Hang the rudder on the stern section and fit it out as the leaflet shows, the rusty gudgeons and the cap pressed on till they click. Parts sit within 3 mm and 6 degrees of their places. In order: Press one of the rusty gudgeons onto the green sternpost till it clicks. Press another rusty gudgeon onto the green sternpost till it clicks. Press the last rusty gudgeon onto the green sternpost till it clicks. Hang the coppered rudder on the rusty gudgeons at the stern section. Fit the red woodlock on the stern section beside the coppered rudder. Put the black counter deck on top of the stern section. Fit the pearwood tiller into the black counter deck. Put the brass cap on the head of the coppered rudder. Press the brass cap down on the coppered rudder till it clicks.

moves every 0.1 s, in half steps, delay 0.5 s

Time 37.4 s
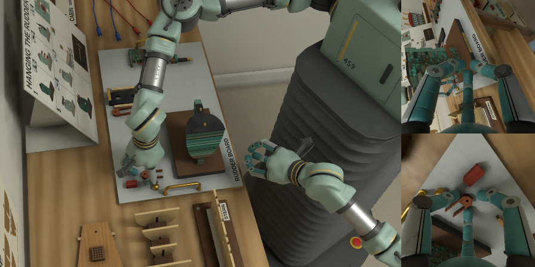C555 R494799426500600500456500590033t500475646i521513646m479512646e512712489 L563780431445555563579560516009t500512646i511494647m489494647e650763354

hold
Ri498499500m504496498
Rt500503499i500500501m503497499
hold
Ri499499499
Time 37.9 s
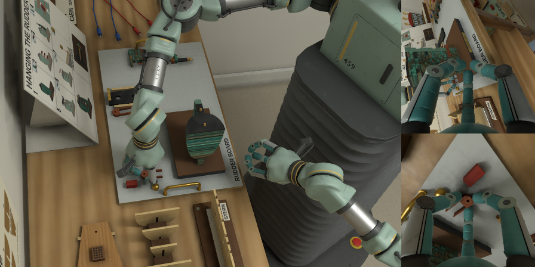C555 R494799426500600500456500590022t500480645i514508644m483510646e512711488 L563780431445555563579560516009t500512646i511494647m489494647e650763354

R502492502i498499499m504495498
R501472504500506500500
R502448513500512500500
R501432537500528500500
R501432567500544500500
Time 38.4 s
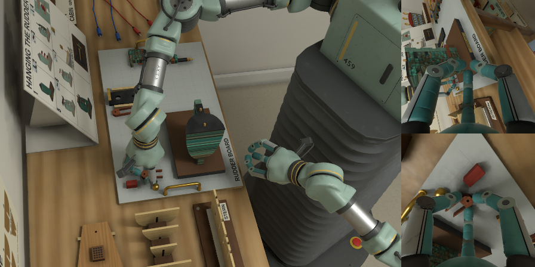C555 R494799426500600500456500590022t500480646i515508645m483510646e512712488 L563780431445555563579560516009t500512646i511494647m489494647e650763354

R499440600500562500500
R500450622500576500500
R508456636500586500500
R522460637500594500500
R545462631500596498500i499499500m503495499
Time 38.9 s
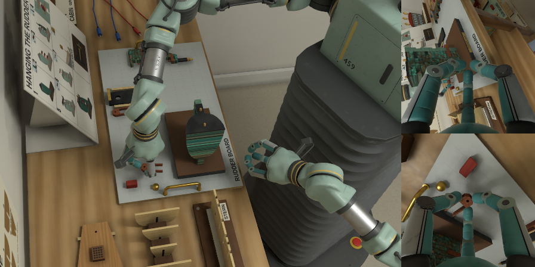C555 R493791429500600500465500594022t500479646i514508645m483510646e511707492 L563780431445555563579560516009t500512646i511494647m489494647e650763354

R570462620500596498500t500504499i498498499m504495498
R593464604500594498500t500505498i497497498m505494497
R609466587500590500500t500506498i497497498m506494497
R611472565500580500500
R606478541500568498500e518500544
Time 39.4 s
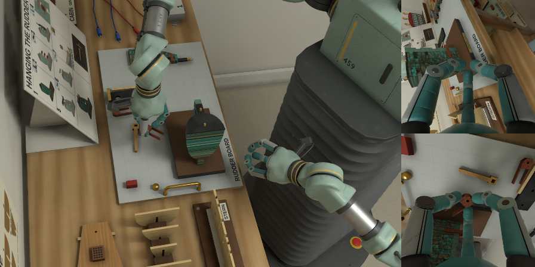C555 R494781454499600500521500598022t500479646i514508645m483510646e510701517 L563780432445555563579560516009t500512646i511494647m489494647e650763354

R582490508500550498500
R556498483500532498500
R531504478502518498500t500505498i499499499m505495497
R515502485t500504498i501500500m503496498
hold
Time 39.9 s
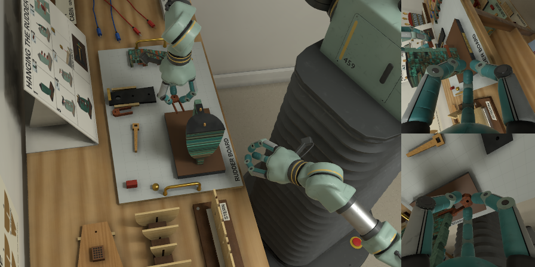C555 R514775474499600499575501566021t500480646i513507644m483509646e516701542 L563780432445555563579560516009t500512646i511494647m489494647e650763354

Ri500499500
Rt500504499i498500500m505496498
hold
R501496496498494500500
R502494490494486499500m505495497
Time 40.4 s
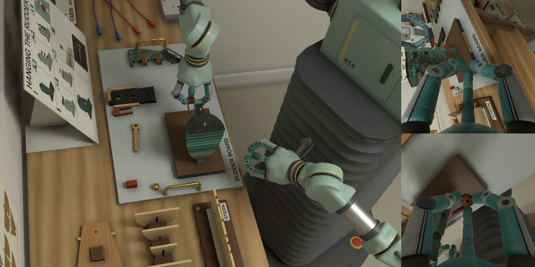C555 R522775472500600500586500551021t500480646i514508644m483509646e515701541 L563780431445555563579560516009t500512646i511494647m489494647e650763354

R504494478493482496500i499499499
R509494463
R512496451
R513496444
R512496449
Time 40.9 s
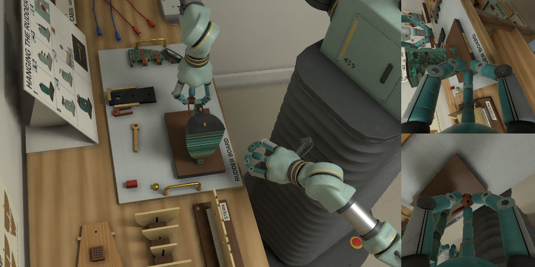C555 R523775472500600500586500552021t500480646i514508645m482510647e515701540 L563780432445555563579560516009t500512646i511494647m489494647e650763354

R510496461
R507498475
R505498483
R504498489
hold
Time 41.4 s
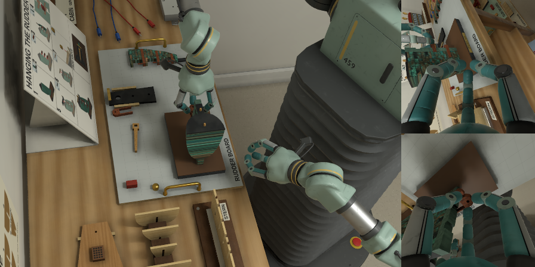C555 R524775464502600497582500558021t500480646i514507644m482509646e513701535 L563780432445555563579560516009t500512646i511494647m489494647e650763354

hold
Rt500504498i498498499
Rt500505498i497497499m505494498
Ri496497498m505494497
R502496498
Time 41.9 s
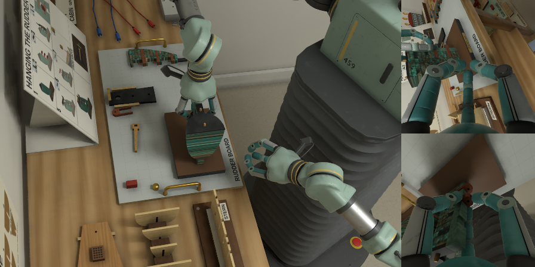C555 R525775459502600497582500557021t500480646i514508644m483510646e512702529 L563780432445555563579560516009t500512646i511494647m489494647e650763354

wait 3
Rm504495498
Rt500502499i499499499m502498499
Rt500499500i501500500m499500500
Rt500498500i502501500m498501500
Rt500497500i503501500m497501500
Rt500497500i502501500m497501500
R504498501t500498500
Ri501501500
Rt500499500i503502501m499501500
Ri503503501m499501500
Ri503503501m499501500
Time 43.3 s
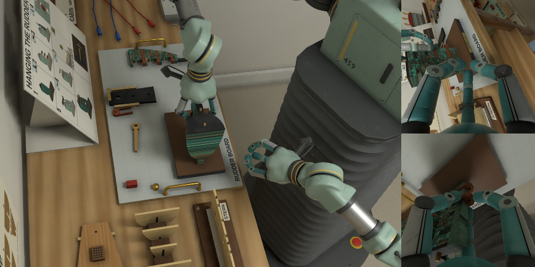C555 R525775459502600497582500558026t500477646i517509645m481511646e511702528 L563780431445555563579560516009t500512646i511494647m489494647e650763354

R502498500i502502501m499500500
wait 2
R496490528500498502500
R487484553500492502500
R469486565500476502500
R447492559500456502500
